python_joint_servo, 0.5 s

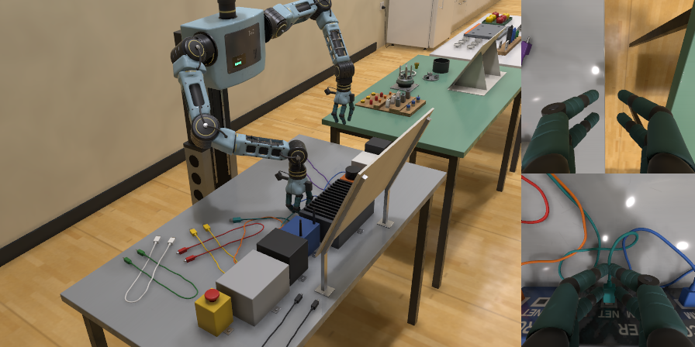R joints 34 30 -59 77 43 -77 -50, 471 -188 47, 4 -3 -100, 0 100 -3, 0, tips 19 -4 131, 19 5 131, -19 15 130, -19 -12 130. L joints -31 99 -17 115 74 -44 -56, 297 419 121, 0 0 -100, 0 100 0, 24, tips 19 20 131, 19 -20 131, -19 -21 131, -19 21 131. Torso joints 863. Base. Camera 1326 -1433 1051, -55 68 -49, 79 61 -6
right.servo_j([0.599, 0.520, -1.030, 1.348, 0.746, -1.340, -0.880])
right.gripper.move(0.000)
right.move_thumb(0.019, -0.004, 0.131)
right.move_index(0.019, 0.005, 0.131)
right.move_middle(-0.019, 0.015, 0.130)
right.move_ring(-0.019, -0.012, 0.130)
left.servo_j([-0.533, 1.730, -0.301, 2.013, 1.289, -0.761, -0.982])
left.gripper.move(0.024)
left.move_thumb(0.019, 0.020, 0.131)
left.move_index(0.019, -0.020, 0.131)
left.move_middle(-0.019, -0.021, 0.131)
left.move_ring(-0.019, 0.021, 0.131)
torso.move(0.863)
base.move(0.000, 0.000, 0.000)

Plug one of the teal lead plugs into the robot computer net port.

right.servo_j([0.628, 0.486, -1.027, 1.276, 0.754, -1.331, -0.914])
right.move_thumb(0.019, 0.025, 0.109)
right.move_index(0.019, -0.036, 0.094)
right.move_middle(-0.019, -0.027, 0.100)
right.move_ring(-0.019, 0.029, 0.099)
left.servo_j([-0.539, 1.714, -0.283, 2.007, 1.287, -0.778, -0.991])
left.move_thumb(0.019, 0.021, 0.131)
